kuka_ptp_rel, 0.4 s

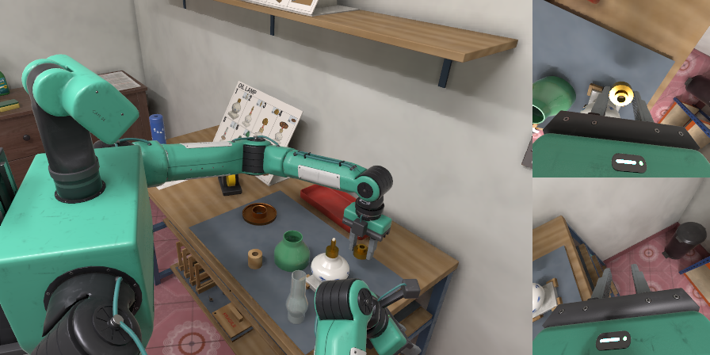R joints 46 45 -42 127 -146 93 52, 598 -222 168, 70 4 -71, 5 -100 0, 37. L joints 76 23 -73 81 75 -99 -90, 667 97 100, 0 0 -100, 57 -82 0, 41. Torso joints 581. Camera 220 -636 821, 21 83 -52, 97 -24 1

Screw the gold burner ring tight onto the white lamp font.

L: PTP_REL {A1 1.28, A2 0.21, A3 2.26, A4 2.90, A5 1.30, A6 -3.55, A7 13.82}
L: GRIP(32.3)
